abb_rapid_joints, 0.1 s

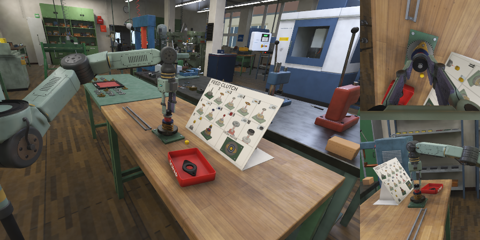R joints -59 115 88 77 66 97 -127, 770 174 1002, 0 0 -100, 95 30 0, 34. Torso joints 619. Base. Camera 406 -575 1304, 46 80 -39, 87 -49 4
MoveAbsJ [-59.2,114.8,88.2,76.8,66.0,96.9,-127.1], vmax, fine, tool0;
g_MoveTo 34.0;
Set_torso [618.6];
Set_base [0.0,0.0,0.0];

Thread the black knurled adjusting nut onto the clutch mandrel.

MoveAbsJ [-59.1,112.6,85.7,76.9,68.6,98.7,-100.4], vmax, fine, tool0;
g_MoveTo 24.4;
Set_base [-0.2,0.2,0.0];
